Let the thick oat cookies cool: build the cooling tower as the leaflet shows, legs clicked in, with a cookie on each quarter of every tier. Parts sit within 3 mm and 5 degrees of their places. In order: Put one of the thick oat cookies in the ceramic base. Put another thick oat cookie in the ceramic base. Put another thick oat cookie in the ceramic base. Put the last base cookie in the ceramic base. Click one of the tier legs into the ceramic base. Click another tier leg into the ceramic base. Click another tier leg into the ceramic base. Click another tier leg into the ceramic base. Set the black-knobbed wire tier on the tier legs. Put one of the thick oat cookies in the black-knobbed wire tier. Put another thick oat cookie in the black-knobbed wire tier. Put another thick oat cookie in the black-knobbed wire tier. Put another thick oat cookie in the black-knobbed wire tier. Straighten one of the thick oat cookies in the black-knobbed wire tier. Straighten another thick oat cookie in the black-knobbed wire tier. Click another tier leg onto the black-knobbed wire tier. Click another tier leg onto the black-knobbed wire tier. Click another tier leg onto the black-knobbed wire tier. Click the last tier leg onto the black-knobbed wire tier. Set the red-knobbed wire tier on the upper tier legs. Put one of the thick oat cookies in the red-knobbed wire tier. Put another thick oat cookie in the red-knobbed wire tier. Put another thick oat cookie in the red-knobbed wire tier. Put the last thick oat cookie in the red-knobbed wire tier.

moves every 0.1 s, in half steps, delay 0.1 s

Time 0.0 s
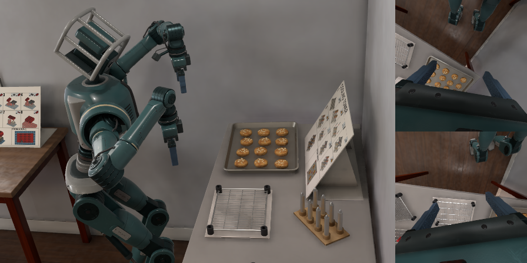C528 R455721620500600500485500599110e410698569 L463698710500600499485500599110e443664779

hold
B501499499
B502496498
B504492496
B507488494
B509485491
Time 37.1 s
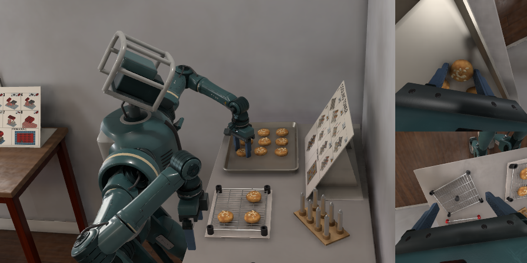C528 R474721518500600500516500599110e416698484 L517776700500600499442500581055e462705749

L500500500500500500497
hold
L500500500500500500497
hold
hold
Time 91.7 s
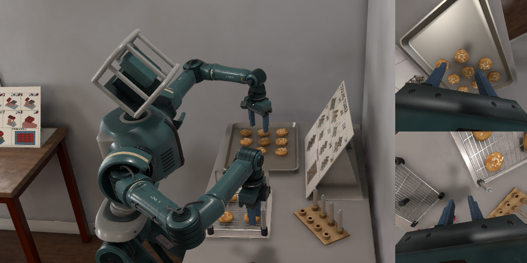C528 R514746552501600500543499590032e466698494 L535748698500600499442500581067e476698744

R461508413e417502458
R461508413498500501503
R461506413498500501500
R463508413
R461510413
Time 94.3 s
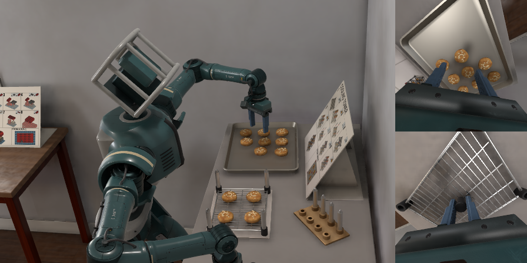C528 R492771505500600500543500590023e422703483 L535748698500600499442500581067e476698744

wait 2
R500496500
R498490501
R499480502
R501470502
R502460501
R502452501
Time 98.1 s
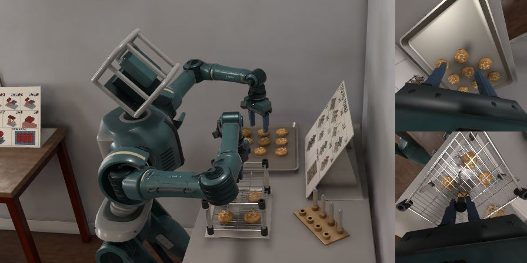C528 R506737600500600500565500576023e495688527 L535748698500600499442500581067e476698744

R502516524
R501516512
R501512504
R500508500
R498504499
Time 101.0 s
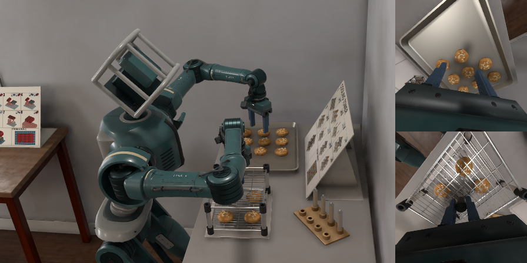C528 R507746604500600500566500575023e497692530 L535748698500600499442500581067e476698744

hold
hold
R500500500500500500517
hold
hold
hold
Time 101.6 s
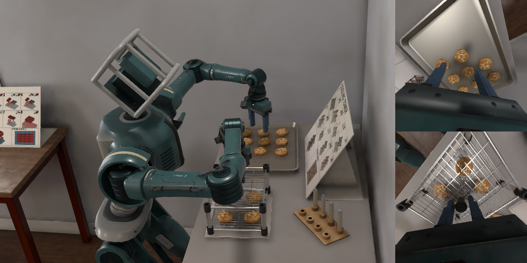C528 R507746604500600500566500575040e497692530 L535748698500600499442500581067e476698744

hold
hold
R500494500
R500484500
R499468498
R501456496
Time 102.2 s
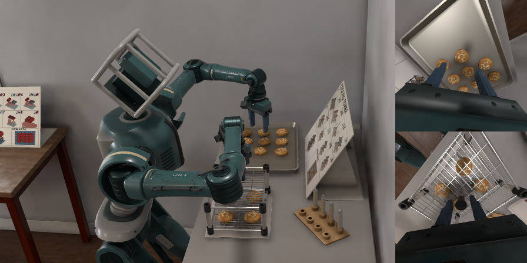C528 R507743604500600500566500575040e497690530 L535748698500600499442500581067e476698744

R508444490
R515440479
R530460457500498500500
R543486435500496500503
R549502425500492500500
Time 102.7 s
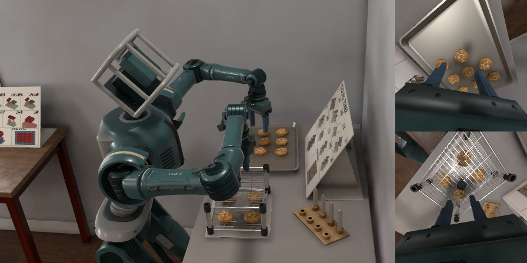C528 R513731595500600500565500576043e493687523 L535748698500600499442500581067e476698744

R552504422500490500492
R548506423500488500500
R546506422500486500495
R547504419498486499500
R549502419498488499497
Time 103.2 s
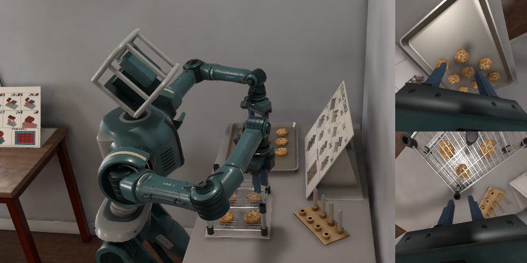C528 R526732573500600500555500583033e485691511 L535748698500600499442500581067e476698744

R550504421500488500500e479502475
R548506423500486500500
R551504425499488498500
R551504425500490500500
R548504430500492500500
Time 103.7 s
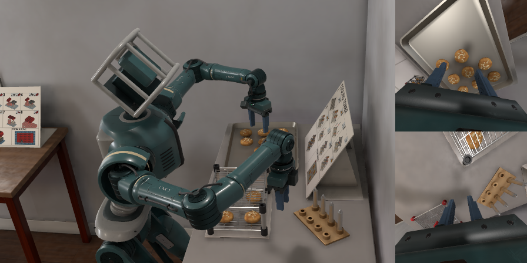C528 R540734551500600501546499589030e481692506 L535748698500600499442500581067e476698744

R543504437499494498503
R536502447
R528502457
R517500471498500501500
R510500483498500501503
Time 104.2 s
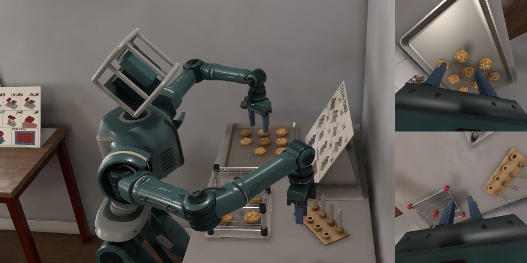C528 R549734538500600501543499590030e482693507 L535748698500600499442500581067e476698744

R504500493500500500503
R501500498500500500496
hold
hold
hold
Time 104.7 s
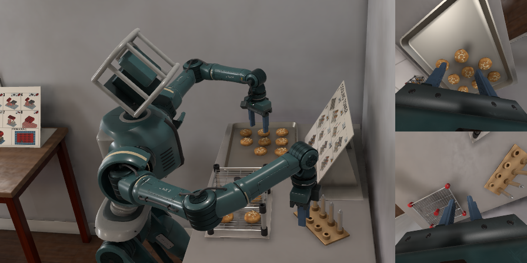C528 R549734537500600500543500590029e482693507 L535748698500600499442500581067e476698744

hold
L500510500
L498524501
L498544501
L500560500
L500568500
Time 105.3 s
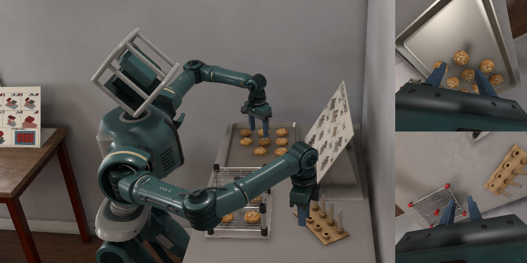C528 R549734537500600500543500590029e482693507 L535757698500600499442500581067e476700745

L498566501
L498560501
L499552498
L499540498
L501530502
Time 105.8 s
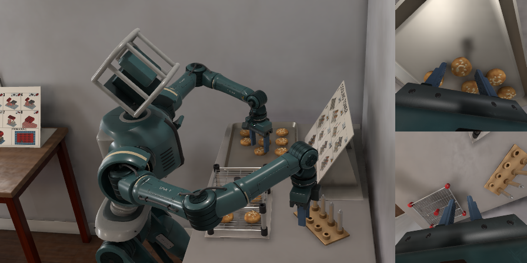C528 R549734537500600500543500590029e482693507 L534772698500600499442500581067e477702744

L501520502
L500512500
L500506500
hold
hold
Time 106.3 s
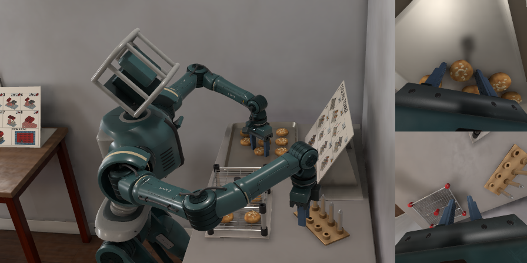C528 R549734537500600500543500590029e482693507 L534775698500600499442500581067e477703744

L500500500500500500497
L500500500500500500496
hold
L500500500500500500497
hold
L500500500500500500497
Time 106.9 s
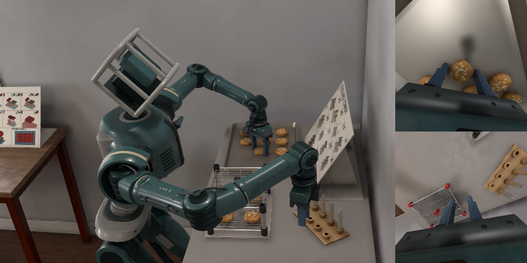C528 R549734537500600500543500590029e482693507 L534775698500600499442500581060e477703744

hold
L500500500500500500497
hold
L500500500500500500497
hold
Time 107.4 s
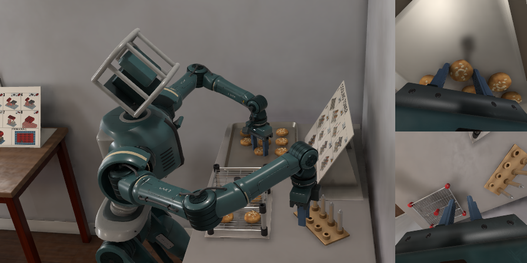C528 R549734537500600500543500590029e482693507 L534775698500600499442500581053e477703744

hold
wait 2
L500490500
L500476500
L499454498
L500436492
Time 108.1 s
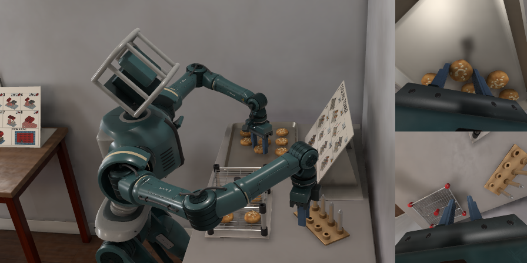C528 R549734537500600500543500590029e482693507 L534770698500600499442500581052e476702744

L497428472
L493430450
L491438434e535478483
L489444424
L488448423
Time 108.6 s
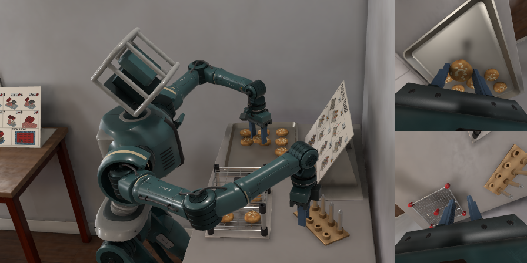C528 R549734537500600500543500590029e482692507 L532752684500600499442500581052e483697741

L488450423
L488448423e548470463
L486448421
L486452417
L488460414
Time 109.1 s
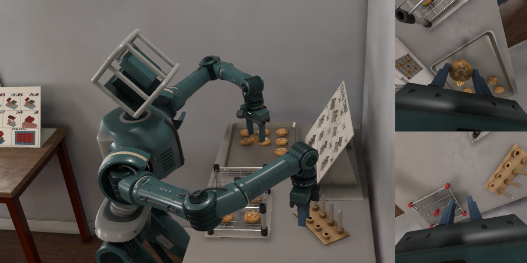C528 R549734537500600500543500590029e482693507 L529738662500600500442500581052e497690730

L487470410
L484478409e549468434
L486486407
L486494407
L484498407
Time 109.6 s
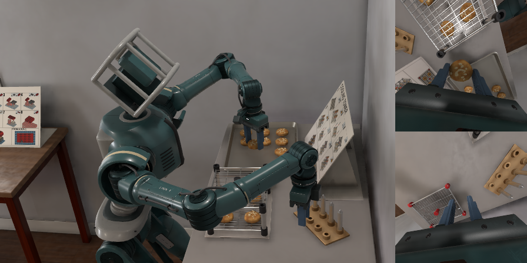C528 R549734537500600500543500590029e482693507 L524732637500600500442500581052e510683710

L482498408
L483498405e527482414
L486500407
L486500408
L486500408
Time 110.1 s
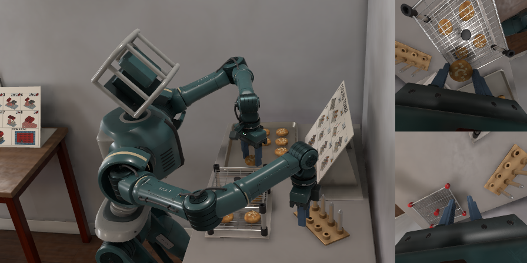C528 R549734537500600500543500590029e482693507 L520732611500600500442500581052e518679686

L487500410
L486502417
L488514431
L492526446
R501500502 L494536470
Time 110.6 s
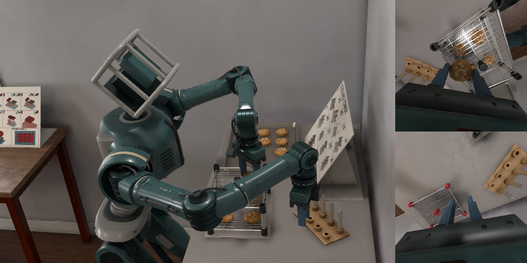C528 R549734537500600500543500590029e482693507 L517735590500600500442500581052e519680665

L495542489e503514489
L497540497
L499530498
L500522500
L502512501
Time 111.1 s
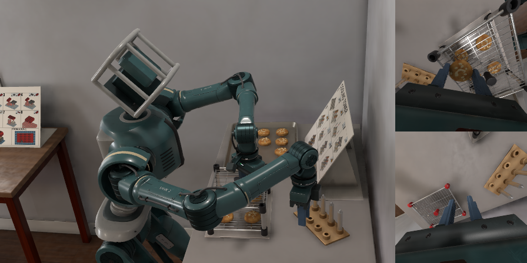C528 R549734537500600500543500590029e482693507 L516744589500600500442500581052e520684663

L502506501
hold
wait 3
L500502500
L500504500
L498506501
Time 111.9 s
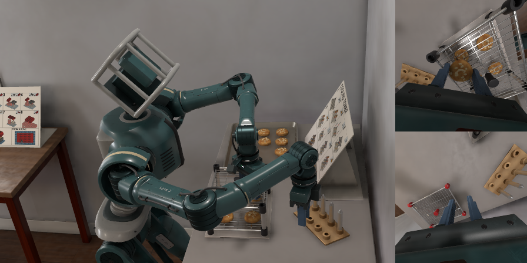C528 R549734537500600500543500590029e482693507 L516745589500600499442500581052e520685664

L498506501
L500506500
L500506500
L500506500
L500506500
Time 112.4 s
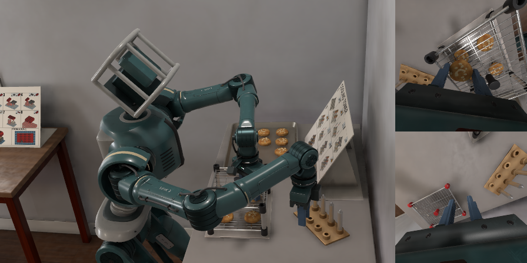C528 R549734537500600500543500590029e482693507 L516747589500600499442500581052e520685664

L500500500
hold
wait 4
L500500500500500500515
hold
hold
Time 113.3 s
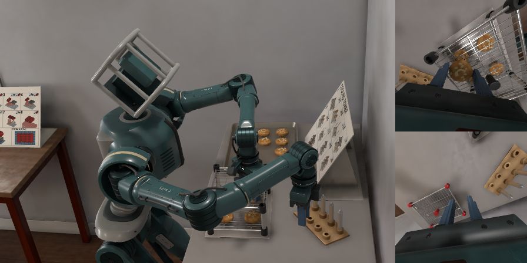C528 R549734537500600500543500590029e482693507 L516747589500600499442500581064e520685664

hold
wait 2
L500492500
L499482498
L499464498
L501450502
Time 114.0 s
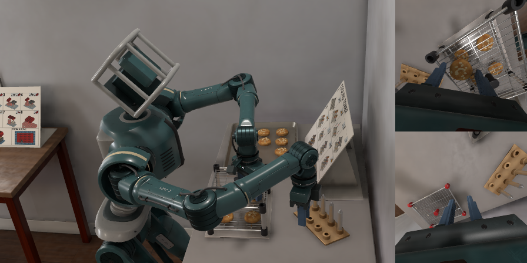C528 R549734537500600500543500590029e482693507 L516744589500600499442500581067e519683664

L508444523
L517450547
L527470572
L530490585
L532500589
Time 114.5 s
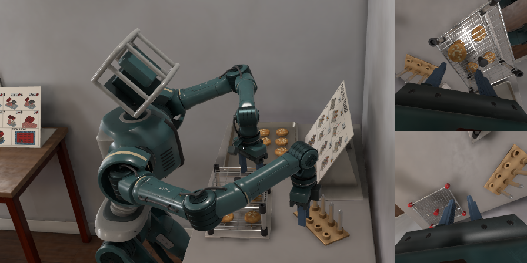C528 R549734537500600500543500590029e482693507 L520733601500600499442501581067e519680678

L532502589
L532502589
L532500591e478504580
L532498591
L532498589
